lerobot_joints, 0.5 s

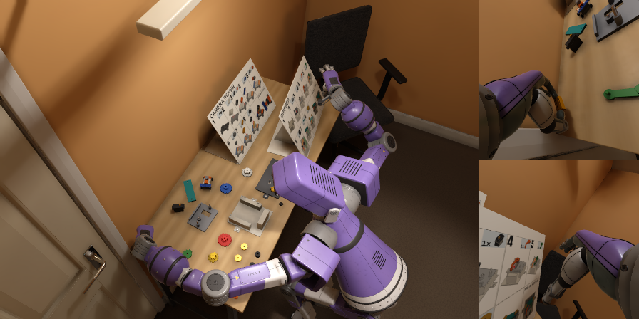R joints 17 71 57 120 26 -82 45, 447 -599 240, 42 -48 -77, 50 -58 64, 96, tips 15 -12 123, 21 106 124, 4 106 125, -13 107 122. L joints 133 58 -101 57 121 -54 -68, 674 417 39, 25 18 -95, -61 79 -2, 16, tips 17 -25 106, 17 -68 108, 7 -44 63, -10 -42 56. Torso joints 266. Base. Camera -19 699 1495, 34 -47 -82, -82 -57 -2
{"right_j1.pos": 17.2, "right_j2.pos": 71.3, "right_j3.pos": 56.8, "right_j4.pos": 120.0, "right_j5.pos": 26.4, "right_j6.pos": -81.9, "right_j7.pos": 45.3, "right_grip.pos": 100, "right_thumb_x.pos": 15.0, "right_thumb_y.pos": -12.1, "right_thumb_z.pos": 123.0, "right_index_x.pos": 21.1, "right_index_y.pos": 105.7, "right_index_z.pos": 124.2, "right_middle_x.pos": 4.0, "right_middle_y.pos": 106.4, "right_middle_z.pos": 125.3, "right_ring_x.pos": -12.5, "right_ring_y.pos": 106.8, "right_ring_z.pos": 121.6, "left_j1.pos": 133.5, "left_j2.pos": 57.5, "left_j3.pos": -100.6, "left_j4.pos": 57.1, "left_j5.pos": 120.8, "left_j6.pos": -54.1, "left_j7.pos": -67.6, "left_grip.pos": 17, "left_thumb_x.pos": 17.1, "left_thumb_y.pos": -25.1, "left_thumb_z.pos": 106.4, "left_index_x.pos": 17.1, "left_index_y.pos": -67.6, "left_index_z.pos": 107.6, "left_middle_x.pos": 6.6, "left_middle_y.pos": -44.4, "left_middle_z.pos": 63.2, "left_ring_x.pos": -9.8, "left_ring_y.pos": -42.3, "left_ring_z.pos": 56.2, "t1.pos": 265.9, "forward.pos": 0.0, "left.pos": 0.0, "turn_left.pos": 0.0}

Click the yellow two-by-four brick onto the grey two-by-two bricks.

{"right_j1.pos": 17.1, "right_j2.pos": 71.2, "right_j3.pos": 56.6, "right_j4.pos": 120.0, "right_j5.pos": 26.3, "right_j6.pos": -81.8, "right_j7.pos": 45.3, "right_grip.pos": 100, "right_thumb_x.pos": 14.9, "right_thumb_y.pos": -12.0, "right_thumb_z.pos": 123.1, "right_index_x.pos": 21.1, "right_index_y.pos": 105.6, "right_index_z.pos": 124.3, "right_middle_x.pos": 3.9, "right_middle_y.pos": 106.3, "right_middle_z.pos": 125.3, "right_ring_x.pos": -12.6, "right_ring_y.pos": 106.7, "right_ring_z.pos": 121.6, "left_j1.pos": 145.0, "left_j2.pos": 65.3, "left_j3.pos": -109.2, "left_j4.pos": 94.1, "left_j5.pos": 86.6, "left_j6.pos": -39.8, "left_j7.pos": 0.8, "left_grip.pos": 1, "left_thumb_x.pos": 18.2, "left_thumb_y.pos": -36.1, "left_thumb_z.pos": 102.5, "left_index_x.pos": 19.2, "left_index_y.pos": -55.4, "left_index_z.pos": 102.5, "left_middle_x.pos": 6.6, "left_middle_y.pos": -45.4, "left_middle_z.pos": 62.2, "left_ring_x.pos": -9.8, "left_ring_y.pos": -43.3, "left_ring_z.pos": 55.2, "t1.pos": 266.7, "forward.pos": 0.0, "left.pos": 0.0, "turn_left.pos": 0.0}
